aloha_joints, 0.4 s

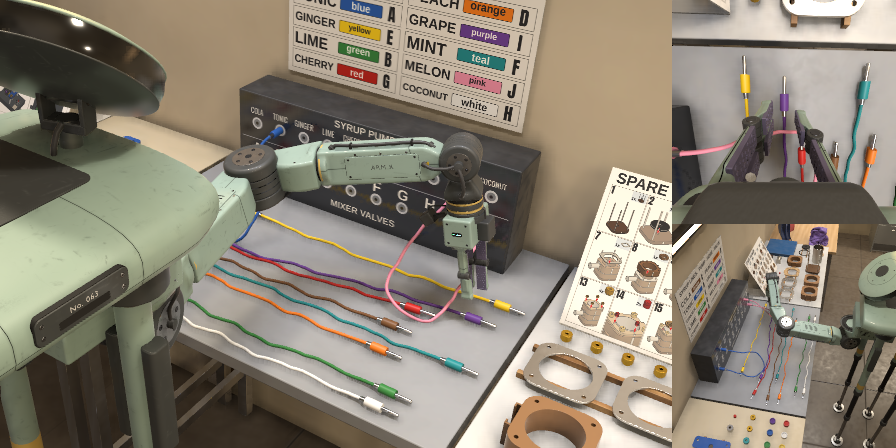R joints -14 97 78 83 -100 -90 17, 727 -324 79, 0 -21 -98, -100 -2 0, 28. Torso joints 618. Base. Camera -423 -712 923, 73 43 -52, 53 -85 4
[-0.237, 1.700, 1.368, 1.456, -1.745, -1.579, 0.296, 0.23, 0.618, 0.000, 0.000, 0.000]

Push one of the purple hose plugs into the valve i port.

[-0.250, 1.637, 1.411, 1.493, -1.691, -1.528, 0.292, 0.23, 0.617, 0.000, 0.000, 0.000]
